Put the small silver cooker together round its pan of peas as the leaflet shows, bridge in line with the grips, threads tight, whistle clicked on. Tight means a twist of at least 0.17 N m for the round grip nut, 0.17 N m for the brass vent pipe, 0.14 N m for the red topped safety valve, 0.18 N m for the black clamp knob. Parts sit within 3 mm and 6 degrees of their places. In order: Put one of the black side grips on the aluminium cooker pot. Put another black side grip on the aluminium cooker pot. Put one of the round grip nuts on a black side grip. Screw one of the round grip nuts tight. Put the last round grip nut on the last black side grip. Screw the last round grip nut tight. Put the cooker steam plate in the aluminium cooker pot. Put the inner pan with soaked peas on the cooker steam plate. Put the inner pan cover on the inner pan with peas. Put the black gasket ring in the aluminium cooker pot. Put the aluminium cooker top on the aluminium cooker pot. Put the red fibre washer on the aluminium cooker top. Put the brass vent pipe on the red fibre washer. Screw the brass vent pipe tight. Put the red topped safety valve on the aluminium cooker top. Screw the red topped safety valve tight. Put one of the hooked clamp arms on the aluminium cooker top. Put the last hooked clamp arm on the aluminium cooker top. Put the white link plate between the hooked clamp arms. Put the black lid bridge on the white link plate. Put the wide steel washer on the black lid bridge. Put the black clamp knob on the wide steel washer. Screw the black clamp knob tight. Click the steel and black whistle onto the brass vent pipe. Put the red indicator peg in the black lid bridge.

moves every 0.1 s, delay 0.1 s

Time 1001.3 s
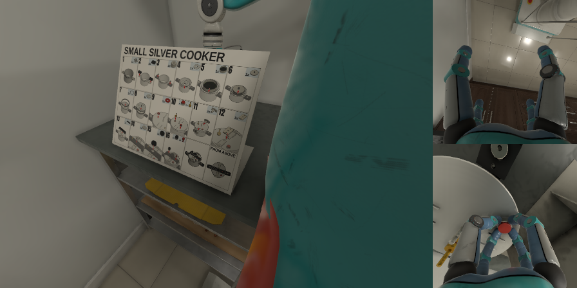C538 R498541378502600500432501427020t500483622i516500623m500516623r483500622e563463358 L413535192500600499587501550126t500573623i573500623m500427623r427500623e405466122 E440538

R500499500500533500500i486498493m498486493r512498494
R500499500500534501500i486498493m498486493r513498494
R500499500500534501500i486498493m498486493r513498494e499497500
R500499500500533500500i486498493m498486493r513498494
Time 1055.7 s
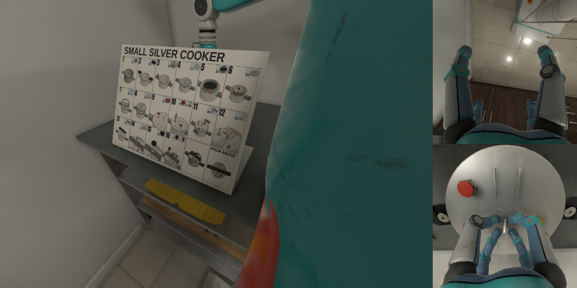C538 R494539398500600499473501596022t500482623i517500623m500518623r483500623e554469360 L413535192500600499587501550126t500573623i573500623m500427623r427500623e405466122 E440538

Rt500505500i495500500m500495500r505500500
hold
Rm500495500r505500500
Rt500505500i495500500m500495500r505500500
Rt500504500i495500500m500495500r505500500
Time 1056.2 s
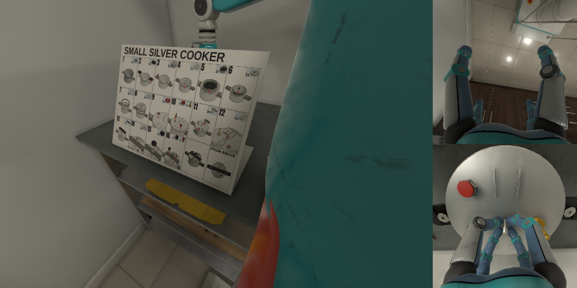C538 R494539398500600499473501596013t500487623i513500623m500513623r487500623e554469360 L413535192500600499587501550126t500573623i573500623m500427623r427500623e405466122 E440538

Rt500505500i495500500m500495500r505500500
Rt500505500i495500500m500494500r506500500
Rt500505500i494500500m500499499r501500499
R500499500t500504498i493500496m500492496r508500496
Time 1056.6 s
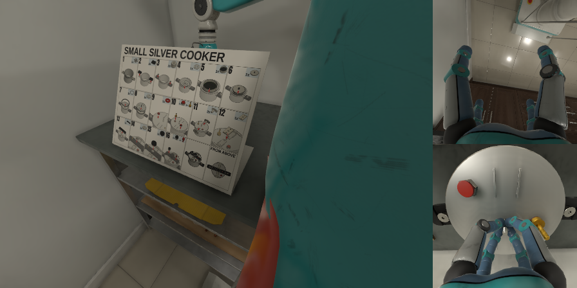C538 R494539398500600499473501596005t500492624i509500624m500510625r491500625e554469360 L413535192500600499587501550126t500573623i573500623m500427623r427500623e405466122 E440538

Rt500510493i484500489m500482489r517500489
Rt500514489i478500483m500476483r524500483
Rt500511492i482500488m500481488r520500487
Ri483500489r519500488
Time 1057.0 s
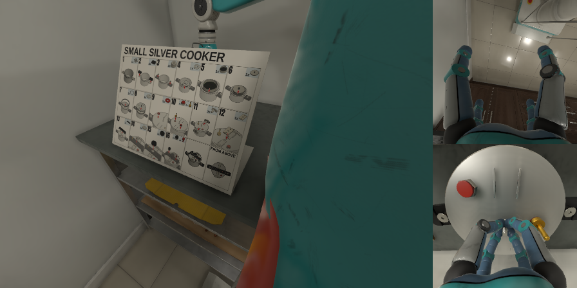C538 R493539398500600499473501596003t500492622i507500623m500508623r492500623e553469360 L413535192500600499587501550126t500573623i573500623m500427623r427500623e405466121 E440538

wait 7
R501497500
hold
R501496499
R501495499t500512493i482500488m500481488r520500487
Rt500513492i481500487m500480487r521500486
Rt500514491i478500485m500478485r523500484
Rt500516489i476500482m500476482r525500481
hold
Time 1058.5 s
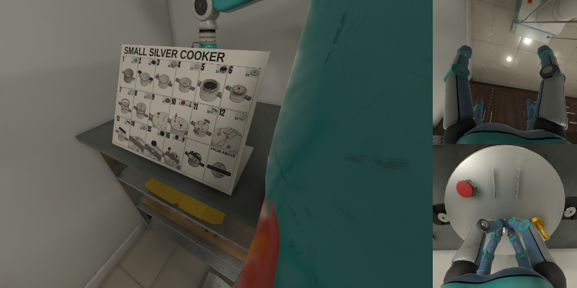C538 R494539398500600499473501596002t500493622i507500623m500508623r492500623e554469360 L413535192500600499587501550126t500573623i573500623m500427623r427500623e405466121 E440538

Rr525500482
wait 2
R500496499500498500500
R500496499500497500500
R501496500
R501497501500498501500
